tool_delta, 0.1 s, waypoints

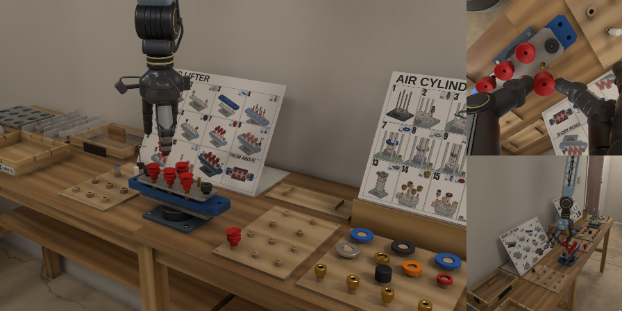R -164 422 1180, -1 100 3, -23 -3 97, 25, tips 0 -25 175, 30 98 175, 0 23 177, -30 105 172. Base. Camera 1381, 0 36 93, 100 1 0

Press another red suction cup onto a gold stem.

R500499503500500500486t500510497i500500500m500484495r500504497 B500500500
